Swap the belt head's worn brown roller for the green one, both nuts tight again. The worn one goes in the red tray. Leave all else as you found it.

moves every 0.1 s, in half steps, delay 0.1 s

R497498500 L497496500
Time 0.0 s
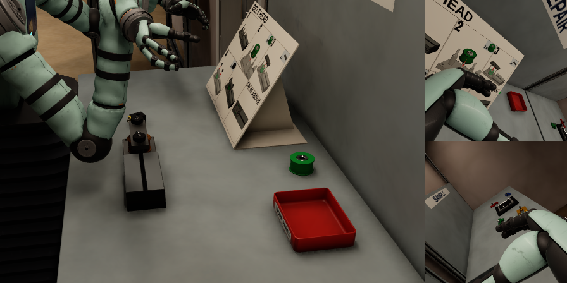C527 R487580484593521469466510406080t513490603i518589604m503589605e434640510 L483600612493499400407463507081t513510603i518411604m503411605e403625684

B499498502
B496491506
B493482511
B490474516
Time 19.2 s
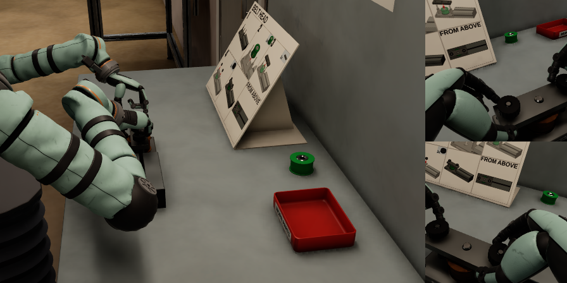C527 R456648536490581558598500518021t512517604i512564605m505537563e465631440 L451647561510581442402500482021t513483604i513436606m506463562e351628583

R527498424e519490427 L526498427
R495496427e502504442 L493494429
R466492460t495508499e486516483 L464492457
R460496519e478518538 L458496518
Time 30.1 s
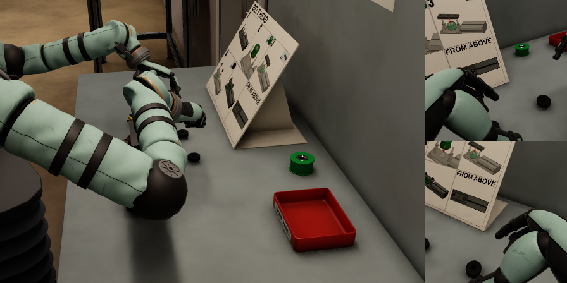C527 R483639526485581557596499526045t513500604i513579605m505536562e478615423 L467640563511581443402501481034t513493605i513428606m505464562e370621583

R484494467498496501500 L431494456498502501500
R492498486 L447496467
L466498480
hold
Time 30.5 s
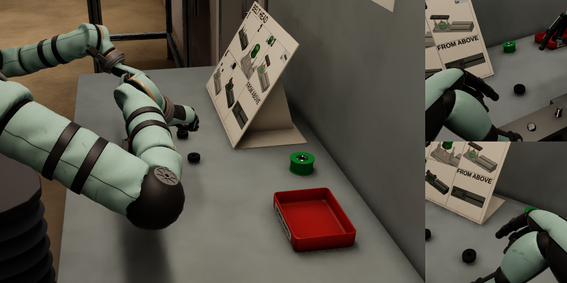C527 R480638520484581556596500528046t512499604i513580605m505536562e478613416 L454639554511581443402500482035t513493605i513428606m505464562e357624585

hold
L499498498
hold
L499506491
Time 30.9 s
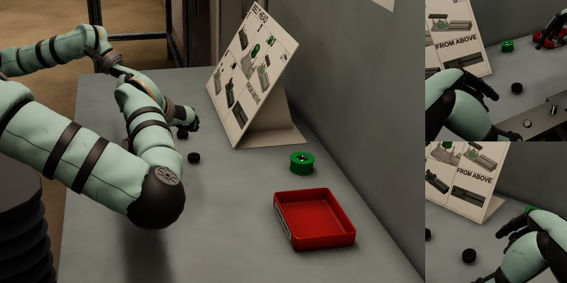C527 R480639520483581556596500528046t512499604i513580605m505536562e478613416 L453639554510581442402500482035t513493605i513428606m505464562e355624585

L500520483
L503534473
L506542467
L504540468
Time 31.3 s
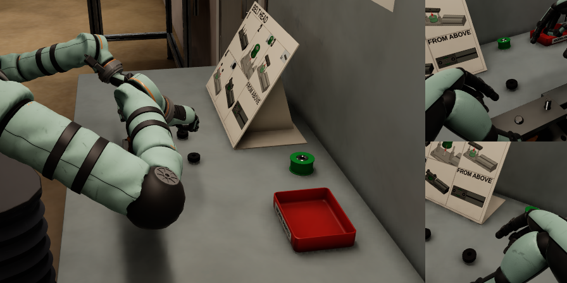C527 R480639520483581556596500528046t512499604i513580605m505536562e478613416 L454645550510581442402500482035t513493605i513428606m505464562e356627583

L503530476
L501516484t500495500i500503500
L498506494503500500500t500489500i500509500
Lt500488500i500510500e503506493
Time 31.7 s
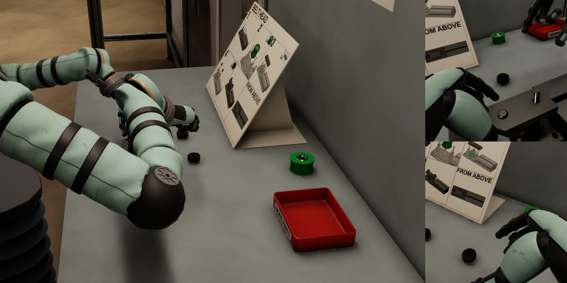C527 R480639520483581556596500528046t512499604i513580605m505536562e478613416 L455651545510581442402500482032t513491605i513430606m505464562e356631579

L497496500500500500500t500489500i500511500
Lt500499499i500503499
Lt501491498i501512497m500500498
Lt502481495i503521494m500500497
Lt502475493i503525493
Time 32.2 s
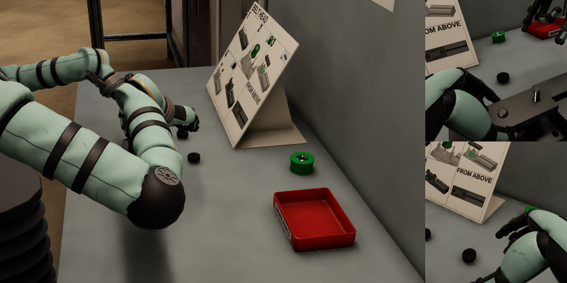C527 R480639520483581556596500528046t512499604i513580605m505536562e478613416 L455652545510582443402500482022t512485604i513437605m505464561e356632578

Li503523493m500500497
Lt503474492i503525492m500500497
L499494498
L499480498i503526492m500500497
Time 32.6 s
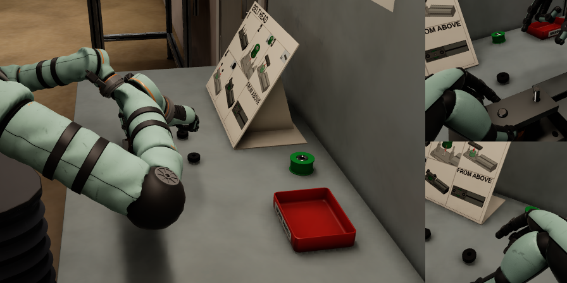C527 R480639520483581556596500528046t512499604i513580605m505536562e478613416 L455651545510582443402500482021t512484604i513437605m505464558e356632578

L499462498
L497450500
L496444505m500500498
L490454527
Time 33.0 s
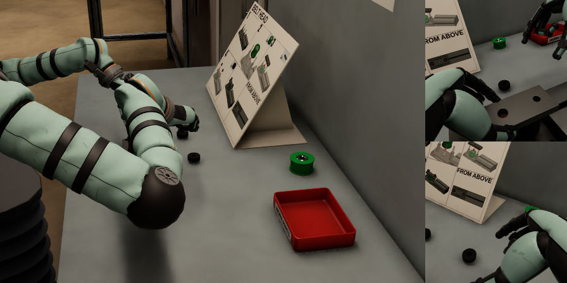C527 R480639520483581556596500528046t512499604i513580605m505536562e478613416 L455644545510582443402500482021t512484604i513437605m505464555e357629580

L483468552
L475484575t503475493m500499499
L471494590
L470496595e467484516
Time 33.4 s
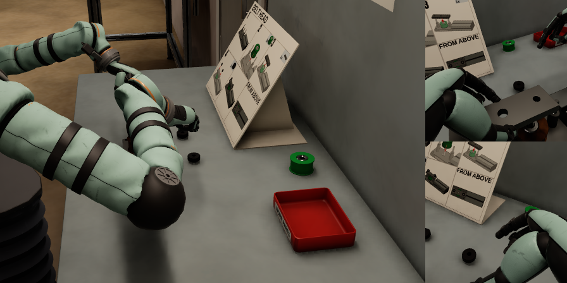C527 R480639520483581556596500528046t512499604i513580605m505536562e478613416 L451639558510582443402500482021t512484604i513437605m505463553e354624586

L472496594e474486511
L470496593
L472496589
L477496571
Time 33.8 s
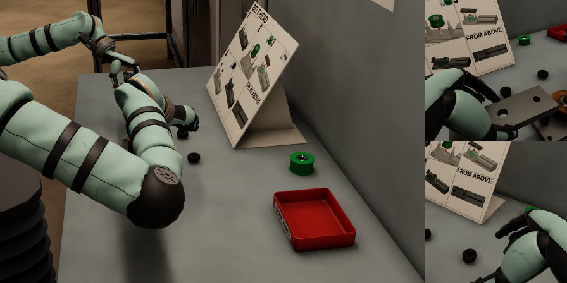C527 R480639520483581556596500528046t512499604i513580605m505536562e478613416 L445638579510581443402500483021t512484604i513437605m505463553e347620590

L483496549
L490496524
hold
hold
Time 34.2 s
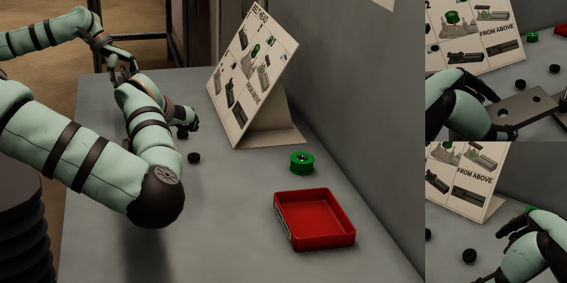C527 R480639520483581556596500528046t512499604i513580605m505536562e478613416 L442638589510581443402500483021t512484604i513437605m505463553e345617591

hold
hold
hold
R484496512
R468496528
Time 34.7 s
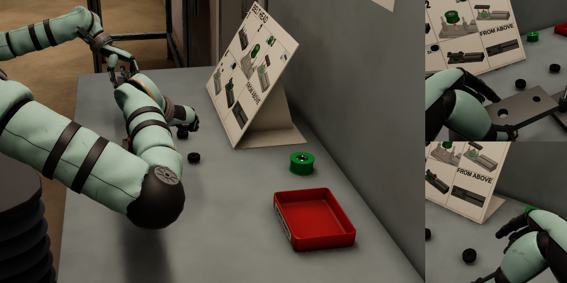C527 R480639520483581556596500528046t512499604i513580605m505536562e478613416 L442638589510581443402500482021t512484604i513437605m505463553e345617591

R451498545
R438498557499500498500e489526581
R431496565e485524592
R431498565e476524591
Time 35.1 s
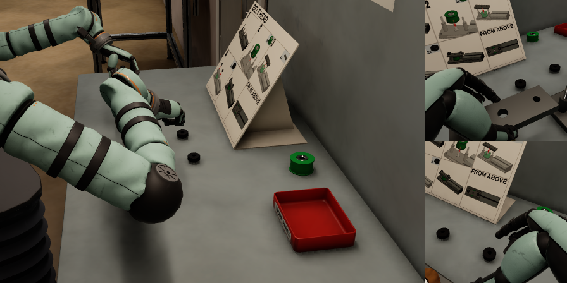C527 R470639530484581556596500528046t512499604i513580605m505536562e476618429 L442638589510582443402500482021t512484604i513437605m505463553e345617591

R438510554500500500500e472522577
R449524542498500501500e472520557
R469538525e478518528
R486550508e485516503 Lt504474492
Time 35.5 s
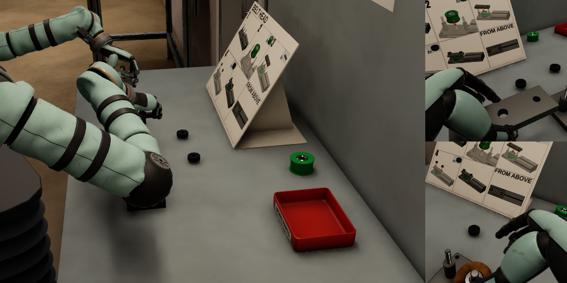C527 R457642543484582555596500528046t512499604i513580605m505536562e470624445 L442639589510581443402500482021t512484604i513437605m505463553e345617591

R496554498502500499500e489514491
R499552496e490512490
R500540497
R499528496t500503500i500497500
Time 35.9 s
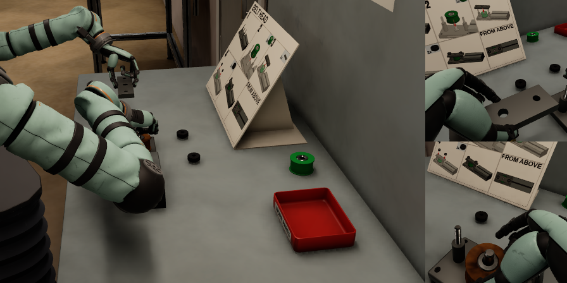C527 R455654544484582555596500528046t512499604i513580605m505536562e467627444 L442638589510581443402500482021t513484604i513437605m505463553e345617591

R499514496t500508500i500492500
R500502497t500512500i500488500
Rt500511500i500488500m500500501
Rt500510500i500489500
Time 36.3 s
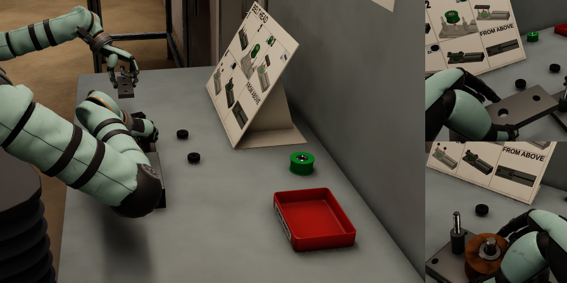C527 R455658544484582555596500528036t512505605i513573605m505536561e467628444 L442638589510581443402500482021t513484604i513437605m505463553e345617591

Rt500498500i500499500
Rt501508499i501491499m500500499
Rt502518498i502482497m500500498
Rt502525496i503476495m500500497
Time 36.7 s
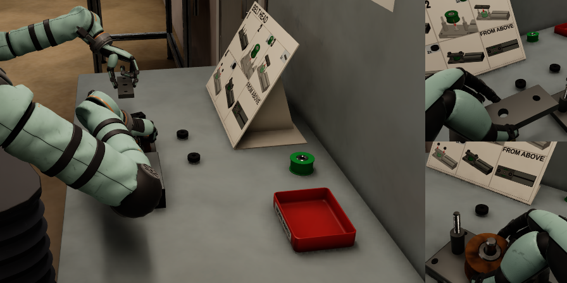C527 R456658544484582555596500528031t512508604i513568605m505536561e467628444 L442639589510581443402500482021t513484604i513437605m505463553e345617591

R499494498
R499478498500502500500t501527495i502475494m500500497
R499458498500504500500t502526495
R498444497500506500500m500500497e505490514
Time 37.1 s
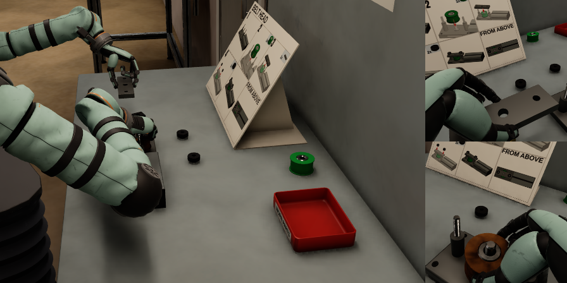C527 R456655544485582555596500527030t512509605i513567605m505536558e467628444 L442639589510581443402500482021t513484604i513437605m505463553e345617591

R499438496500506500500e507488517
R503436493500506500500e504490516
R509440489500506500500m500500498e504492509
R532456472500508500500e514490485
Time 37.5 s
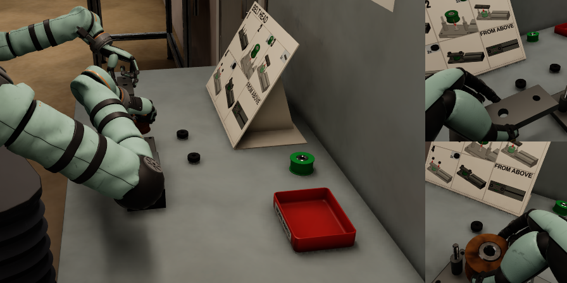C527 R456643543487582555597500523030t512509605i512567605m505536556e467626447 L442639589510581443402500482021t513484604i513437605m505463553e345617591

R558474454502510499500e525486455
R575488439502512499500m500501499e528484433
R581494432500512500500e527480424
R585496429500510500500e523476422
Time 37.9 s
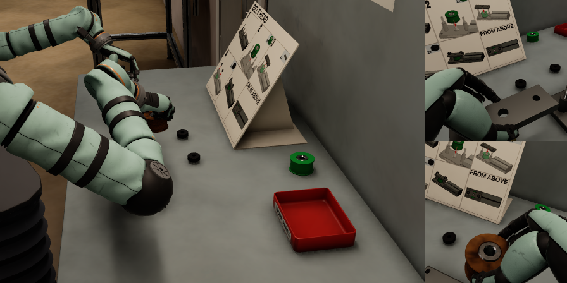C527 R470638533491582557599500515030t512509605i512567605m505537554e472624438 L442638589510581443402500482021t513484604i513437605m505463553e345617591

R584496432500510500500e518472423
R584496432500512500500e514470426
R584496432499512498500e510468429 L499496498
R584496432499512498500e508468433
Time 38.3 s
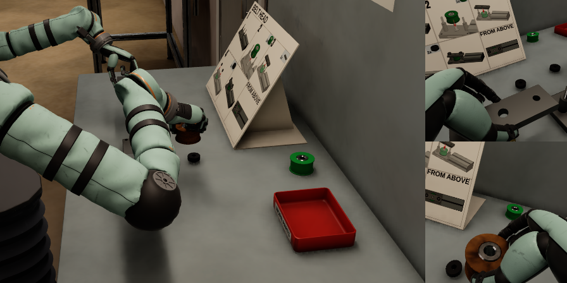C527 R489638519496582557600500507030t512509605i512567605m505537553e476618421 L442638589510581443402500482021t513484604i513437605m505463553e345617591

R584496432500512500500e503466436
R584496432500512500500e500466441
R584494432499512498500e499466447
R583496431499512498500e498468452
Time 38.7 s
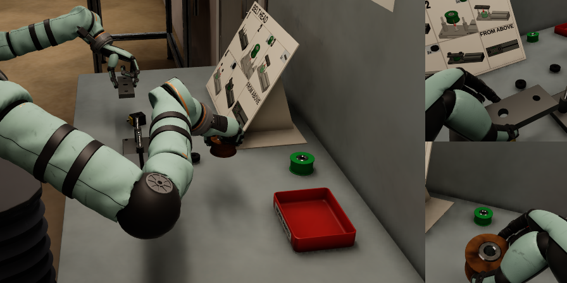C527 R508638504501582557600500499030t512509605i512567605m505537553e477610406 L442638589510581443402500482021t513484604i513437605m505463553e345617591

R583496431502512499500
R584494432502512499500
R583496433500512500500
R583496433500510500500t501526495i504475494m500501499
